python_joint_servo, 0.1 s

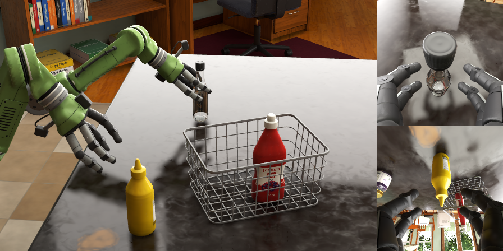R joints -5 -2 77 77 117 151 27, 576 -153 203, 61 5 -79, -9 100 0, 70, tips 19 -43 147, 18 43 147, -18 43 146, -18 -42 146. L joints 20 9 62 52 26 -87 115, 706 421 104, 71 25 -66, 33 -94 0, 71, tips 18 47 147, 18 -40 147, -18 -41 147, -18 41 147. Torso joints 671. Camera 913 -1284 865, -13 88 -46, 99 13 -2
right.servo_j([-0.091, -0.039, 1.348, 1.345, 2.042, 2.636, 0.475])
right.gripper.move(0.070)
right.move_thumb(0.019, -0.043, 0.147)
right.move_index(0.018, 0.043, 0.147)
right.move_middle(-0.018, 0.043, 0.146)
right.move_ring(-0.018, -0.042, 0.146)
left.servo_j([0.346, 0.151, 1.074, 0.912, 0.453, -1.523, 2.012])
left.gripper.move(0.071)
left.move_thumb(0.018, 0.047, 0.147)
left.move_index(0.018, -0.040, 0.147)
left.move_middle(-0.018, -0.041, 0.147)
left.move_ring(-0.018, 0.041, 0.147)
torso.move(0.671)

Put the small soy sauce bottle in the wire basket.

right.move_middle(-0.018, 0.042, 0.146)
right.move_ring(-0.018, -0.043, 0.146)
left.servo_j([0.347, 0.153, 1.063, 0.910, 0.446, -1.505, 2.004])
left.gripper.move(0.053)
left.move_thumb(0.018, 0.039, 0.147)
left.move_index(0.018, -0.028, 0.147)
left.move_middle(-0.018, -0.029, 0.147)
left.move_ring(-0.018, 0.029, 0.147)
